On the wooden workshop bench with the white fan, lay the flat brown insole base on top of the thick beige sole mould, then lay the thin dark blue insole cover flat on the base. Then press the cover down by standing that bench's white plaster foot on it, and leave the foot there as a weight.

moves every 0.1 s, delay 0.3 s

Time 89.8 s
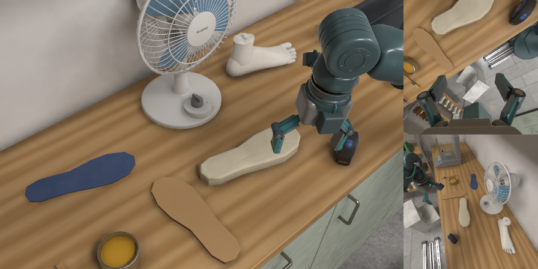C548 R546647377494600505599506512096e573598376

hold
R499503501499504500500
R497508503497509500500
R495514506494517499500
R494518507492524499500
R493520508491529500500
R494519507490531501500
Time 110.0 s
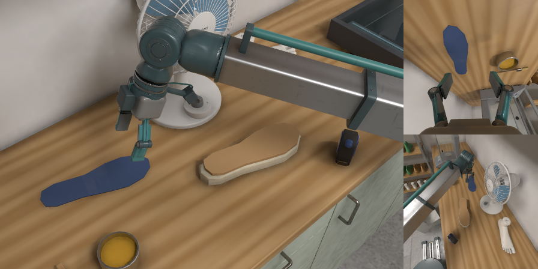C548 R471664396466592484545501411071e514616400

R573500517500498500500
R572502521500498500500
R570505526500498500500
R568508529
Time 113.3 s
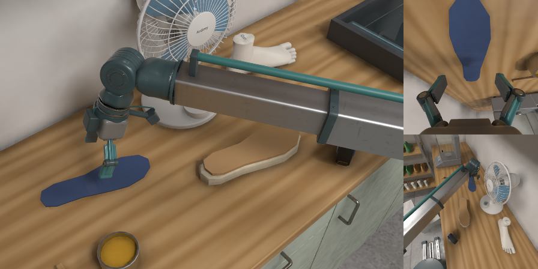C548 R445686401466592484543500410096e488636405

R492527496500500500500
R495515498
hold
hold
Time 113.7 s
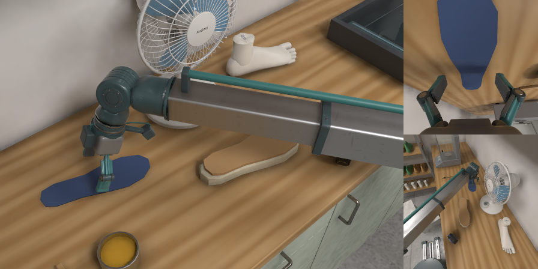C548 R441698399466593484543500409096e484646403

hold
R500500500500500500475
hold
hold
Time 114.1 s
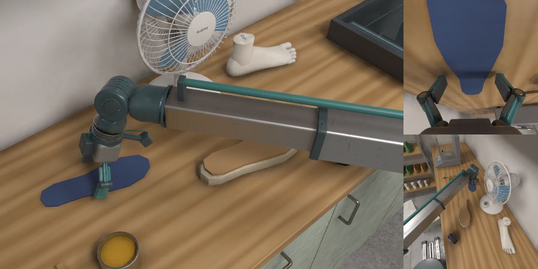C548 R440700399466593484543500410096e484648403

hold
hold
hold
hold
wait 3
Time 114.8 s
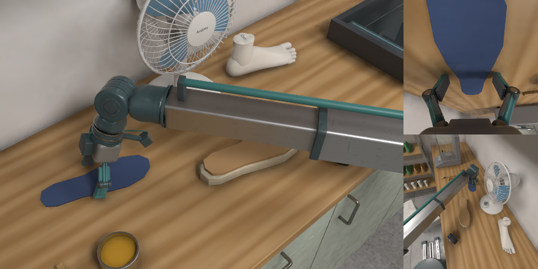C548 R440700399466593484543500410077e484648403

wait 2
R500488500
R500473500
R501452500
R504438501
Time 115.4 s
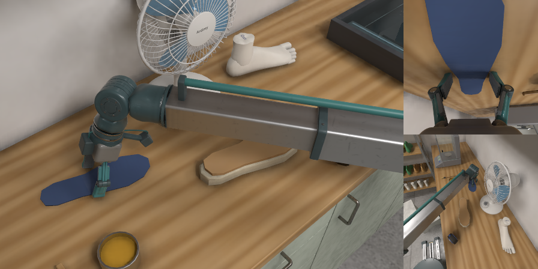C548 R440700399466593484543500410076e484647403

R514433503
R526435505500499500500
R542446508
R555457510
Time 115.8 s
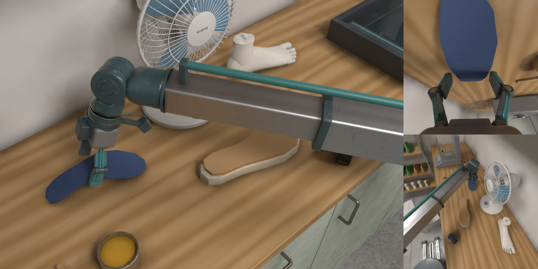C548 R441686399466593484543500410076e484638403

R564469511500499500500
R570477512500498500500
R572483513
R573487513500498500500
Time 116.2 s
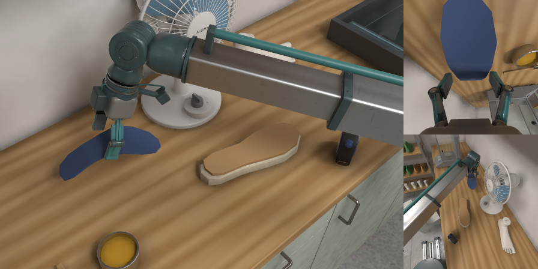C548 R456668402466593484543500410076e499619405

R573490513500498500500
R574493514
R574497513500498499500
R574500514
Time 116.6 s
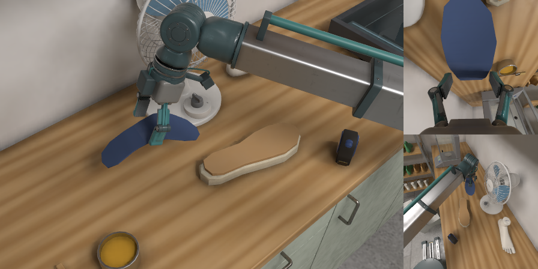C548 R479663406466592483545500411076e522615409

R574503513500498499500
R574507513
R573512513500498500500
R569518512
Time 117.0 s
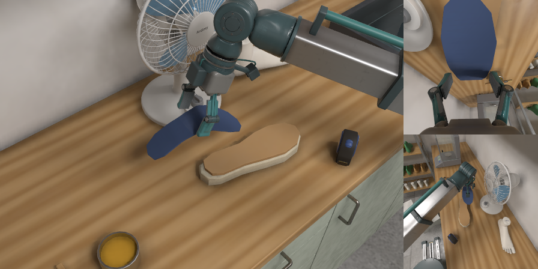C548 R502663411467593483547500412076e544615412

R553523509
R534525506
R517520503
hold
